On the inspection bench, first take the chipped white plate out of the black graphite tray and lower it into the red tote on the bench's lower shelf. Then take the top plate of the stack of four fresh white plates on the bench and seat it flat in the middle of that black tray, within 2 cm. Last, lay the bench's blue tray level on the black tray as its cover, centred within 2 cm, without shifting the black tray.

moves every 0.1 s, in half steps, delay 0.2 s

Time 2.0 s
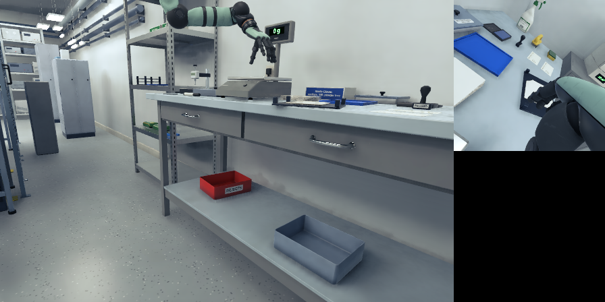C515 R534476533503600500569498428096t515488623i526605624m505606625r484606622l460602603e444432547

hold
B499499500
B496495500
B492490500
B488485500
B484480500
B480475500
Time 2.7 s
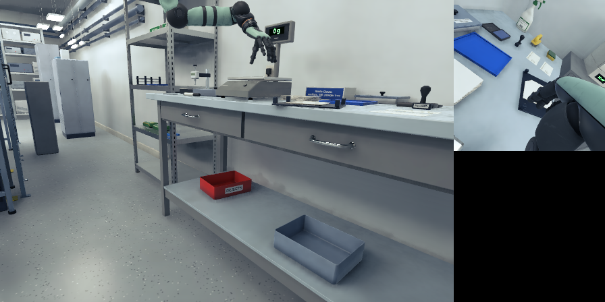C515 R534476529503600500569498428096t515488623i526605624m505606625r484606622l460602603e444432542

B476471500
B473467500
B470463501
B468459501
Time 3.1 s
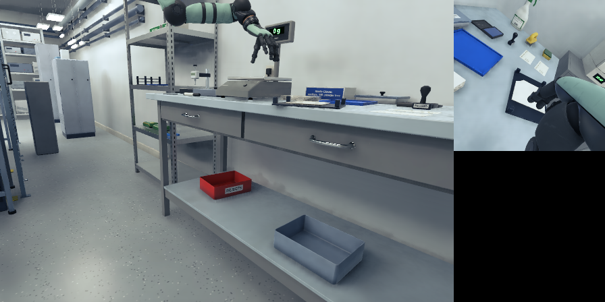C515 R535476514503600500569498428096t515488623i526605624m505606625r484606622l460602603e444432526

B465456500
B462453500
B460451500
B459449501
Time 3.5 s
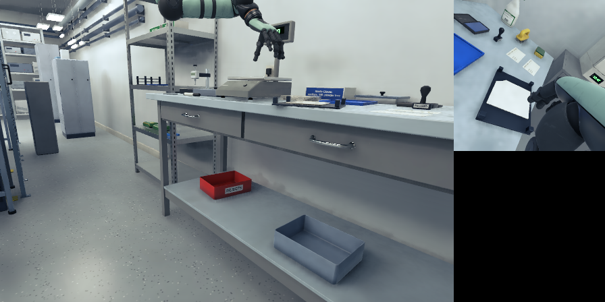C515 R536476487503600500569498428096t515488623i526605624m505606625r484606622l460602603e445432501

B457447501
B456445500
B455445500
B455444500
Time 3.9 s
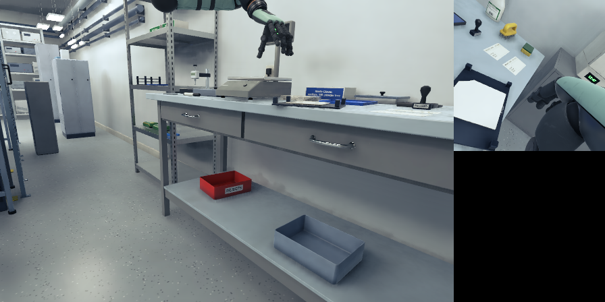C515 R536476461503600500569498428096t515488623i526605624m505606625r484606622l460602603e446432471

B455444501
B456445501
B457446500
B457447500
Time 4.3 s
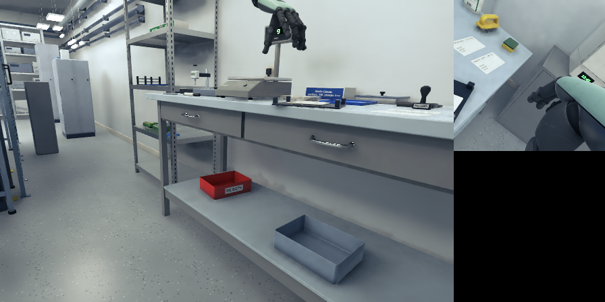C515 R537476429503600500569498428096t515488623i526605624m505606625r484606622l460602603e447432440

B458449500
B461451500
B463454501
B465457501
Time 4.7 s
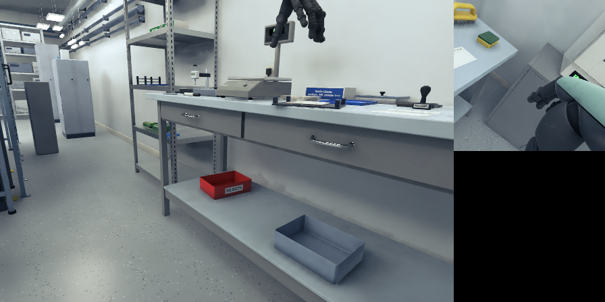C515 R538476396503600500569498428096t515488623i526605624m505606625r484606622l460602603e448432410

B468460500
B471464500
B474468500
B477472500
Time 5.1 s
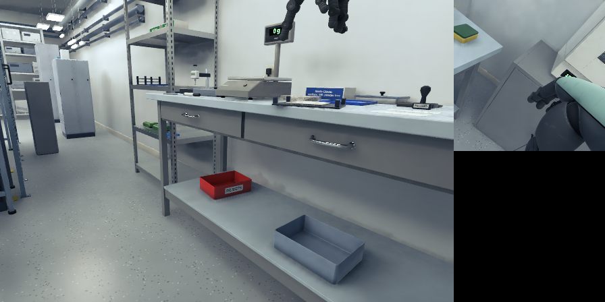C515 R539476373503600500569498428096t515488623i526605624m505606625r484606622l460602603e448432387

B481476500
B485481500
B489486500
B492491500
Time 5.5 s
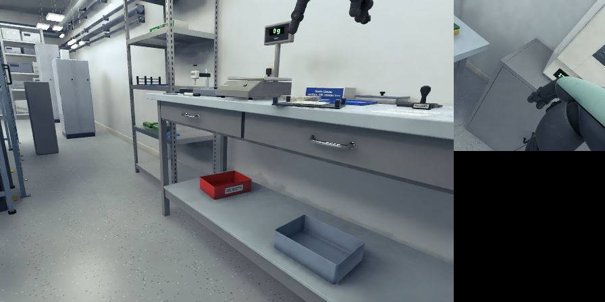C515 R540476359503600500569498428096t515488623i526605624m505606625r484606622l460602603e449432373

B496495500
hold
hold
hold
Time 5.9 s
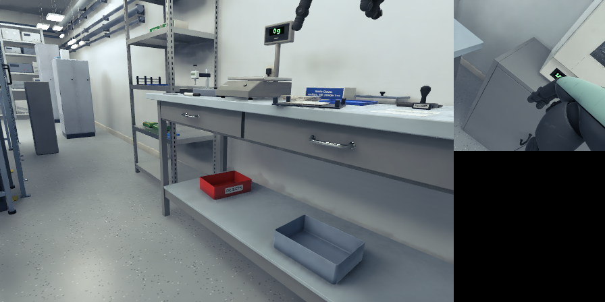C515 R540476356503600500569498428096t515488623i526605624m505606625r484606622l460602603e449432370

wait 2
R500502500
R500508500e500508500
R500518500e500518500
R500524500e500526500
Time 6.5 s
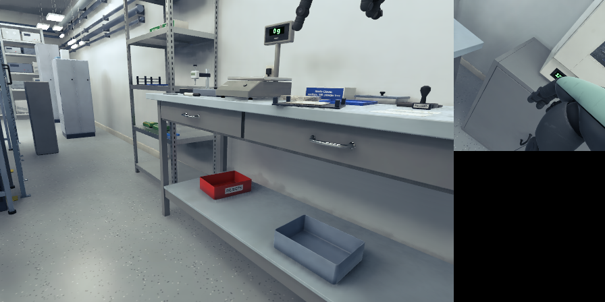C515 R540476356503600500569498428096t515488623i526605624m505606625r484606622l460602603e449432370

R500530500e500532500
R500538500e500538500
R500544500e499542498
R500550500e496544498
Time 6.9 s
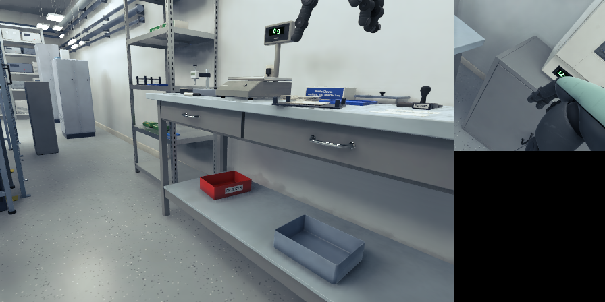C515 R540484356503600500569498428096t515488623i526605624m505606625r484606622l460602603e449439370

R500550500e496544498
R499544498e499542498
R500538500e500540500
R500540500e500540500
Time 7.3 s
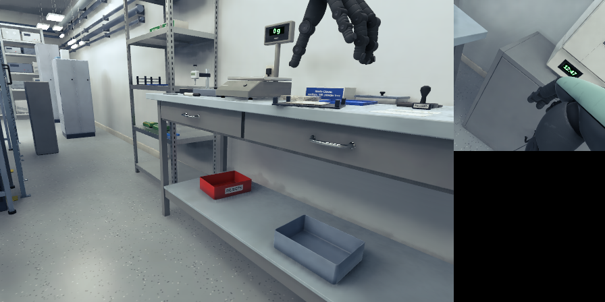C515 R540495356503600500569498428096t515488623i526605624m505606625r484606622l460602603e448449370

R500542500e500540500
R500542500e500540500
R500538500e500540500
R500536500e501540502
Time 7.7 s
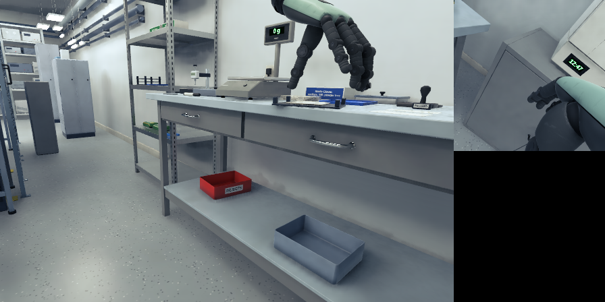C515 R540504356503600500569498428096t515488623i526605624m505606625r484606622l460602603e448458370

R500540500e500540500
R500540500e500540500
R500542500e500540500
R501540502e500540500
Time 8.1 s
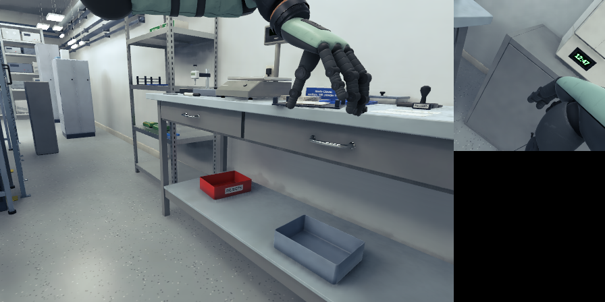C515 R539513356503600500569498428096t515488623i526605624m505606625r484606622l460602603e448467370

R500538500e500540500
R500538500e500540500
R500540500e500540500
R500540500e500540500
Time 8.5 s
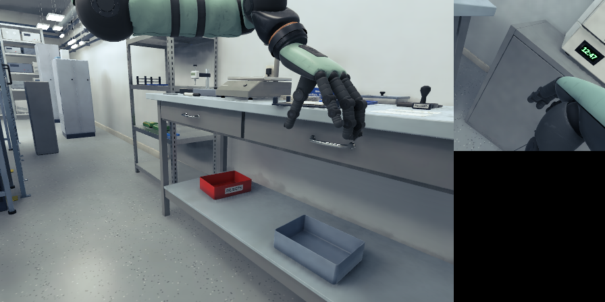C515 R540521356503600500569498428096t515488623i526605624m505606625r484606622l460602603e448476370

R500542500e500540500
R500538500e500540500
R500538500e500540500
R500540500e500540500
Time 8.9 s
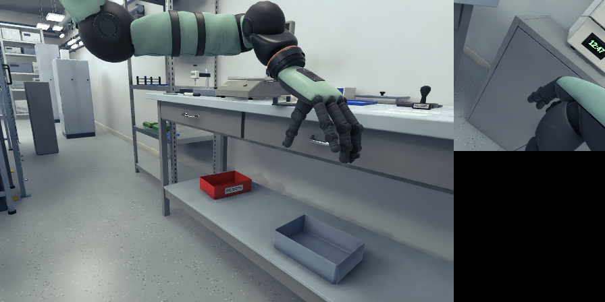C515 R540530356503600500569498428096t515488623i526605624m505606625r484606622l460602603e448485370

R500540500e500540500
R500538500e500540500
R500540500e500540500
R500540500e500540500
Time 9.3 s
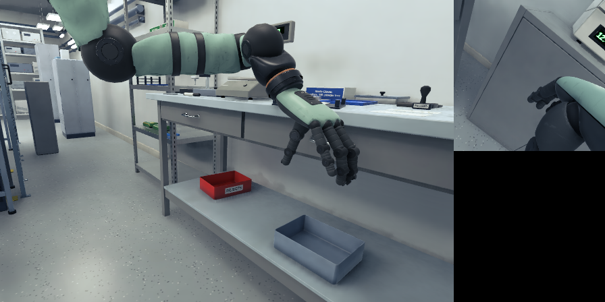C515 R540539356503600500569498428096t515488623i526605624m505606625r484606622l460602603e448493370

R500540500e500540500
R500540500e500540500
R500540500e500540500
R500538500e501540502
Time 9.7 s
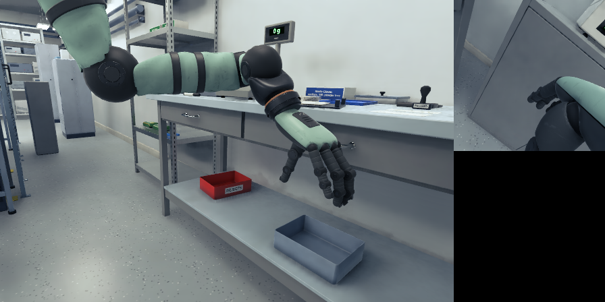C515 R540547356503600500569498428096t515488623i526605624m505606625r484606622l460602603e448502370

R500532500e504540502
R500522500e504532502
R500514500e503520500
R500508500
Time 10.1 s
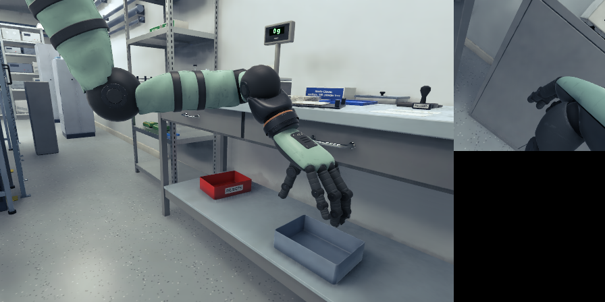C515 R540555356503600500569498428096t515488623i526605624m505606625r484606622l460602603e449511370

R500504500
hold
hold
hold
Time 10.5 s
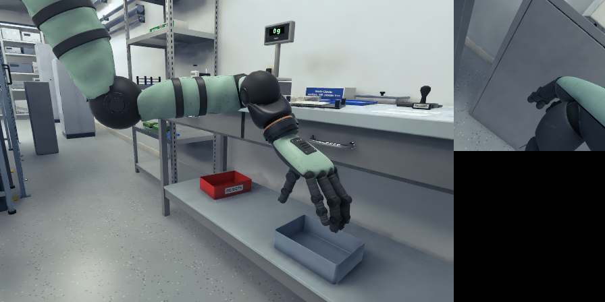C515 R540556356503600500569498428096t515488623i526605624m505606625r484606622l460602603e449512370

R503500500
R507498502499498498500
R515492503499496496500
R520488504499494496500
R526484506498492494500
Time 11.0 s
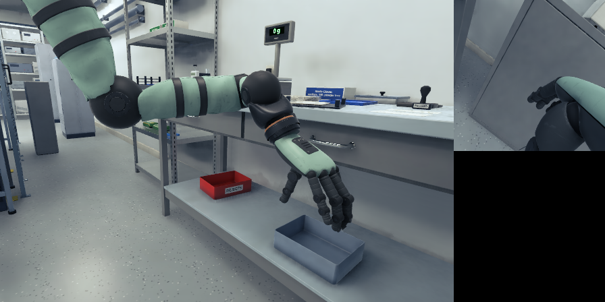C515 R542555356505600499571496430096t515488623i526605624m505606625r484606622l460602603e449511370

R533482508498490491500
R539478512498488489500
R546472514498486489500
R551466520497484487500
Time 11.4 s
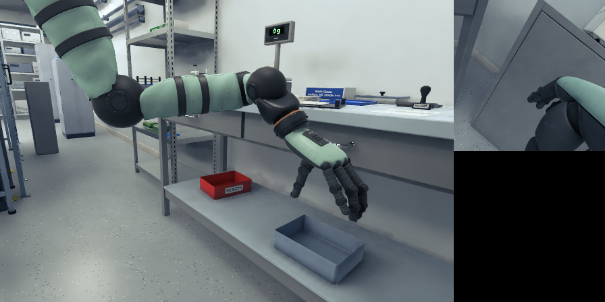C515 R550550358511599498576490436096t515488623i526605624m505606625r484606622l460602603e450511370

R555462524497482484500
R554460530497480484500
R557456533497478481500
R561450540497476481500
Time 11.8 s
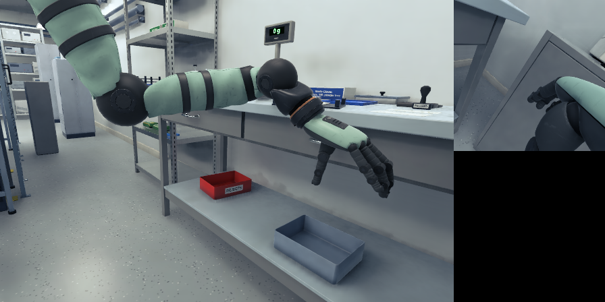C515 R561543363520598498582482446096t515488623i526605624m505606625r484606622l460602603e453510370

R557448546499474480500
R555444553499474480500
R550444555499472480500
R547440565500470479500
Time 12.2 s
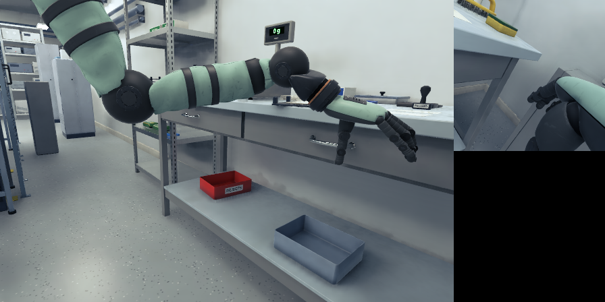C515 R576529374536593501588467465096t515488623i526605624m505606625r484606622l460602603e456508370

R540438568502468477500
R534438574500468479500
R525440576502468480500
R518442579503466482500
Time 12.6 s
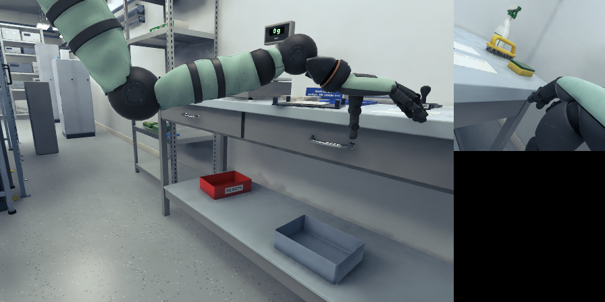C515 R585515390548587511587453487096t515488623i526605624m505606625r484606622l460602603e459507370

R507444579503464482500
R498448581501464483500
R491452582501462486500
R482456581501462489500
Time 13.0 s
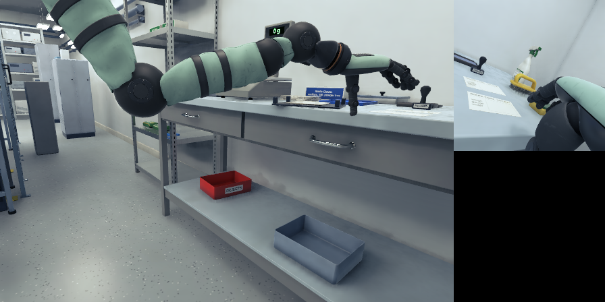C515 R587503409554580525581442509096t515488623i526605624m505606625r484606622l460602603e462505370

R474460577499464490500
R467466575501464492500
R463472571499464493500
R460478564496464495500
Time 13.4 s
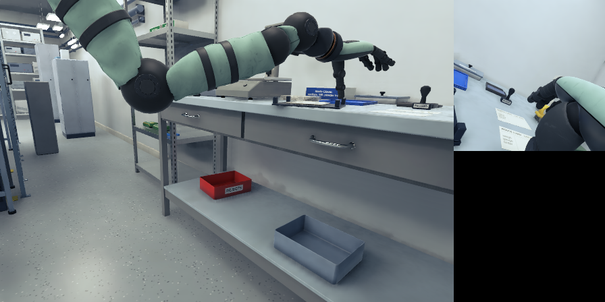C515 R582495425552577538572437528096t515488623i526605624m505606625r484606622l460602603e465503370

R454482557495466497500
R454486550495468497500
R454492545495470497500
R457496536494474500500
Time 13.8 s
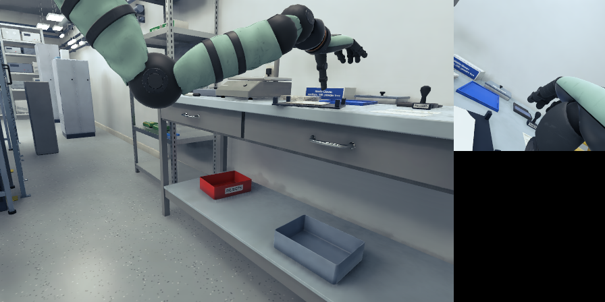C515 R571491439543577547559436550096t515488623i526605624m505606625r484606622l460602603e468501370

R459496529494476500500
R463498524494478500500
R466500519494480500500
R469502516494484500500
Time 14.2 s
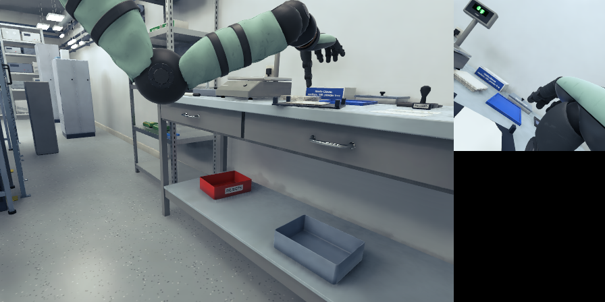C515 R561490446535579550548439563096t515488623i526605624m505606625r484606622l460602603e471499370

R476502512496486501500
R481500508496488501500
R485500505497492500500
R490502503
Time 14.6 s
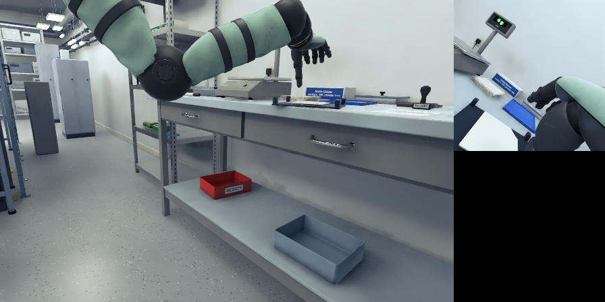C515 R556490448531581551542441569096t515488623i526605624m505606625r484606622l460602603e473497370

hold
R500500500
hold
hold
